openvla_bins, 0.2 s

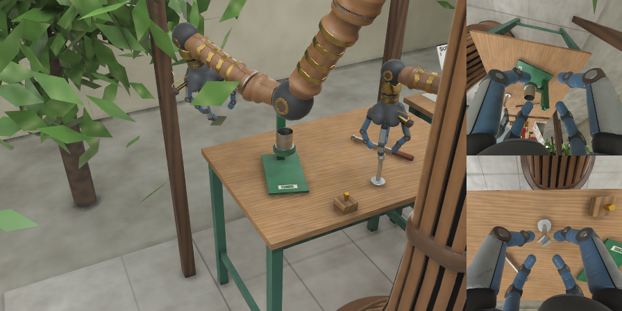R 534 -34 1712, 4 84 54, -92 -17 34, 60, tips 0 -40 179, 40 0 179, 0 40 179, -40 0 179. L -58 -168 1641, 31 69 66, -94 11 32, 80, tips 0 50 179, 50 -1 179, 0 -50 179, -50 0 179. Base. Camera 1854, -4 -84 -54

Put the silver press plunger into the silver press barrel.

128 130 129 128 128 128 67 128 132 128 124 128 128 128 124 128 132 128 128 128 128 128 128 128 128 105 128 128 128 128 128 128 128 128 128 128 128 128 128 128 128
